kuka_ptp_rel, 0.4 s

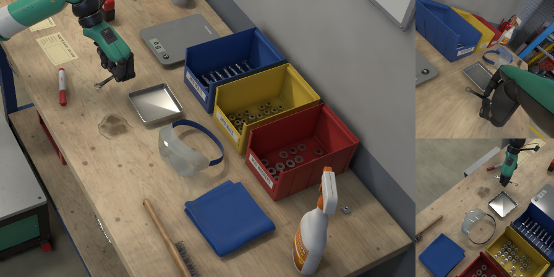R joints -59 7 119 -24 -96 36, 402 411 53, -1 2 -100, 96 26 0, 0, tips 24 45 133, 27 70 135, 9 54 86. Camera 1643 -187 1378, -53 40 -75, 50 86 11

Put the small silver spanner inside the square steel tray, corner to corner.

PTP_REL {A1 6.10, A2 1.32, A3 -0.33, A4 13.72, A5 4.87, A6 -15.78}
